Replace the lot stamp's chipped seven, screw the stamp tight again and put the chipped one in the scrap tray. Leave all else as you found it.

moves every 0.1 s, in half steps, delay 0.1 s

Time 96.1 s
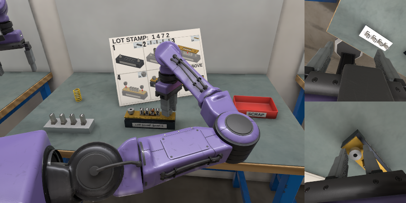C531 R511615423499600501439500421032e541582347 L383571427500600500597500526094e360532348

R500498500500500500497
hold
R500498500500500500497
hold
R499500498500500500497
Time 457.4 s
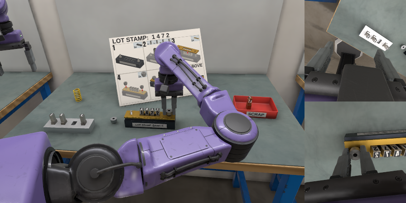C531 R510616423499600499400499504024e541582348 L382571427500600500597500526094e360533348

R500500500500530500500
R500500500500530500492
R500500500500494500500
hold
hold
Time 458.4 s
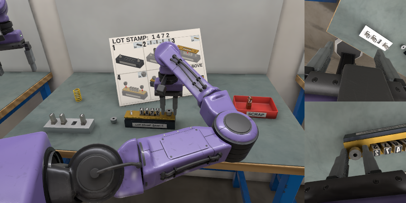C531 R510616423499600499401499513038e541582348 L383571427500600500597500526094e360533348

hold
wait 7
R500500500500490500500
R500500500500466500500
R500500500500442500500
R499498498500426500500
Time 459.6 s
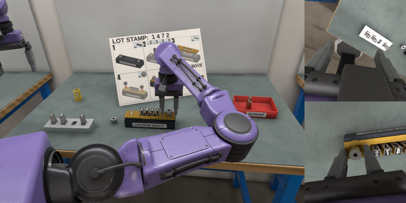C531 R510616423499600499400499504037e541582348 L383571427500600500597500526094e360533348

R499498498501420502500
R499500498501418502500
R500500500500418500500
R500500500500416500500
R500500500500416500500
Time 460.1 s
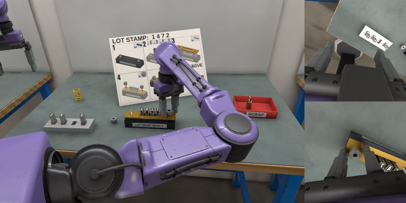C531 R510616423499600499413499450037e541582348 L383571427500600500597500526094e360533348

R500500500500426500500
R500500500500452500500
R500500500500476500500
hold
hold
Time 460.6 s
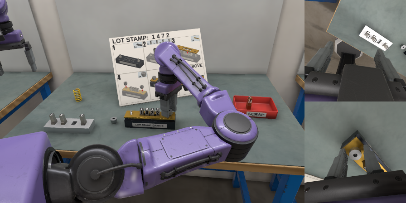C531 R511616423500600499439499421037e541582348 L383571427500600500597500526094e360533348

hold
hold
hold
R500498500500500500463
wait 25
R499498498500504500500
R499498498500512500500
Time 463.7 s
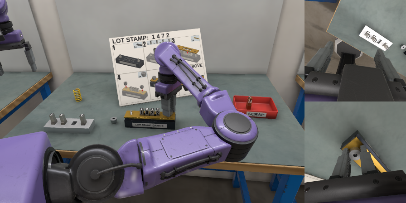C531 R511616423500600498439499421025e541582348 L383571427500600500597500526094e360533348

R499498498500520500500
R499498498500526500500
R499498498500528500500
R499500498500530500500
R499500498500530500500
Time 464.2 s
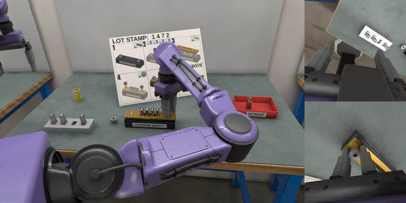C531 R511616423500600499431499428024e541582348 L383571427500600500597500526094e360533348

R499500498500530500500
R499500498498528501500
R500500500498530501500
R500500500498530501500
R500500500500532500500
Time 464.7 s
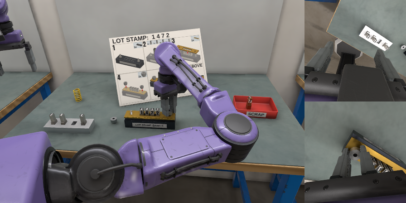C531 R511616423500600499417499444023e541582348 L383571427500600500597500526094e360533348

R500500500500494500500
hold
hold
hold
hold
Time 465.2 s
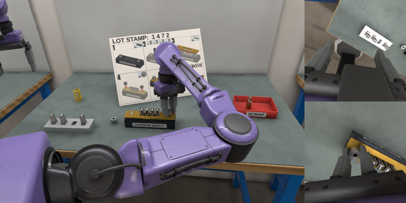C531 R511616423500600499415499447023e541582348 L382571427500600500597500526094e360533348

R500500500500496500514
hold
hold
hold
hold
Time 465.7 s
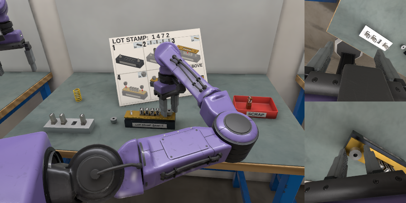C531 R511616423500600499417499445037e541582348 L383571427500600500597500526094e360533348

R499498498
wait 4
R500500500
hold
hold
hold
R500500500500520500493
R499500498500534500463
R499500498500534500500
R499500498500522500500
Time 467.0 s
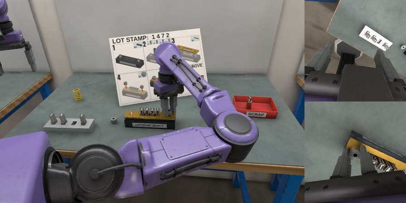C531 R511616423499600499411499454023e541582348 L383571427500600500597500526094e360533348

hold
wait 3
R500500500500504500500
R500500500500506500500
R500500500500508500500
R500500500500508500500
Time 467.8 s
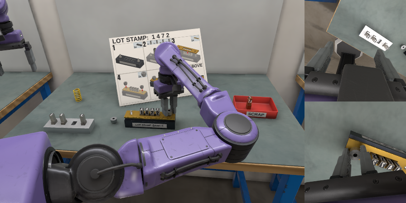C531 R510616423499600499409499459023e541582348 L383571427500600500597500526094e360533348

R499500498500508500500
R499500498500508500500
R500500500500510500500
R500500500500510500500
R500500500500510500500
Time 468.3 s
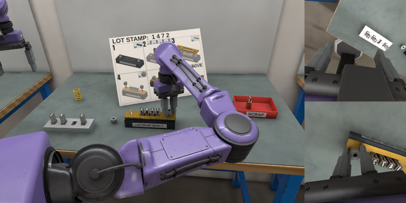C531 R510616423499600499407499463023e541582348 L383571427500600500597500526094e360533348

hold
R500498500500508500500
R500498500500510500500
R500498500500510500500
R500498500500510500500
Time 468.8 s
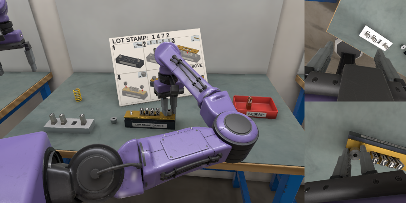C531 R510616423499600499406499467023e541582348 L383571427500600500597500526094e360533348

R500498500500510500500
hold
R500498500500508500500
R500498500500508500500
R500498500500510500500
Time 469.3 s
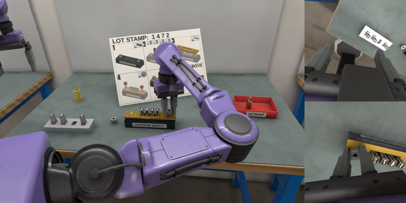C531 R510616423499600499404499471023e541582348 L383571427500600500597500526094e360533348

R500498500500510500500
R500500500500510500500
R500500500500510500500
hold
R499500498500508500500
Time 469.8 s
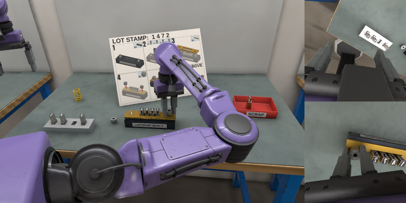C531 R510616423499600499403499476023e541582348 L383571427500600500597500526094e360533348

hold
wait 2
R499500498500504500500
hold
hold
R499500498500504500515
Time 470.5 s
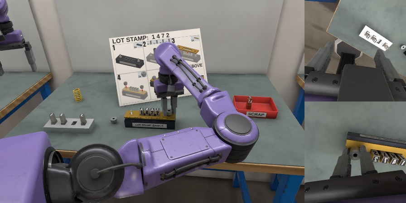C531 R510616423499600500402499478023e541582347 L383571427500600500597500526094e360533348

R499500498500502500513
hold
hold
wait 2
R500482500
R500468500500500497500
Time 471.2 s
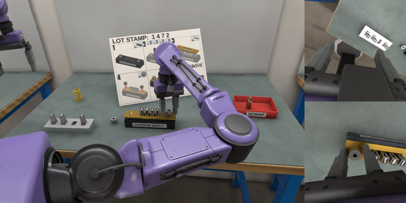C531 R510616422499600500402499479036e541582347 L383571427500600500597500526094e360533348

R500456503500496497500
R497458503500492497500
R490466503500482500500
R480476504500474500500
R470484504500462500500
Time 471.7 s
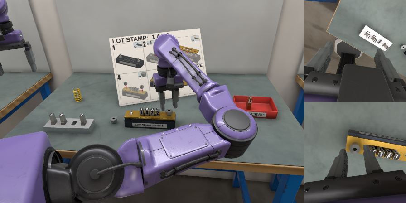C531 R510609423501600500403500475036e540580349 L382571427500600500597500526094e360533348

R461490503500456500500
R457494504500450500500
R457496504500450500500
R458498506500452500500
R461498506498456501500
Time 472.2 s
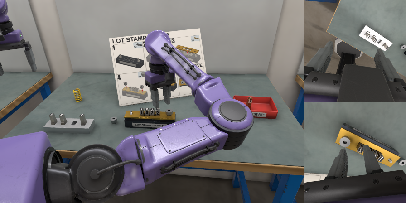C531 R503607424501600500415500448036e539576352 L382571427500600500597500526094e360533348

R463500505498456501500
R463500505498458501500
R463500505500458500500
R463500505501458502500
R460498505501458502500
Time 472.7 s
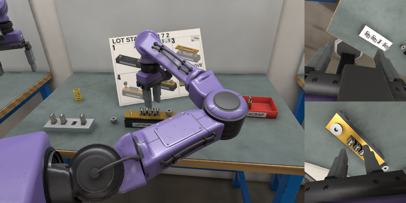C531 R495607425501600499435500424036e537572356 L383571427500600500597500526094e360533348

R460500505501458502500
R460500505500458500500
R460502505500458500500
R460502505500460500500
R460502505500460500500
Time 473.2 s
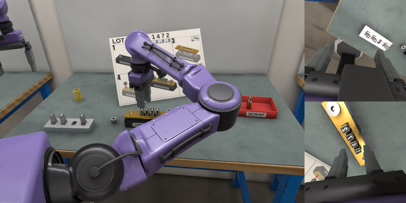C531 R487607426501600499460500408036e535569360 L383571427500600500597500526094e360533348

R460502505500458500500
R458502503501458502504
R460502505501458502500
R458504506500458500497
R458502506500458500500
